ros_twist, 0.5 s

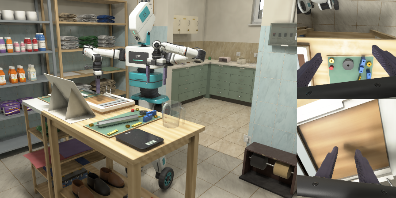R 433 -180 102, 1 1 -100, -59 -81 -1, 43. L 316 288 215, 0 0 -100, 0 100 0, 128. Base. Camera 1796 1251 572, -79 -55 -26, -57 82 1

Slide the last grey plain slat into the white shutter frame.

right_twist: {linear: {x: -0.112, y: -0.204, z: -0.002}, angular: {x: 0.01, y: 0.00, z: -0.61}}
right_gripper: {position: 0.043}
left_twist: {linear: {x: 0.000, y: 0.000, z: 0.000}, angular: {x: 0.00, y: 0.00, z: 0.00}}
left_gripper: {position: 0.128}
cmd_vel: {linear: {x: 0.000, y: 0.000}, angular: {z: 0.000}}
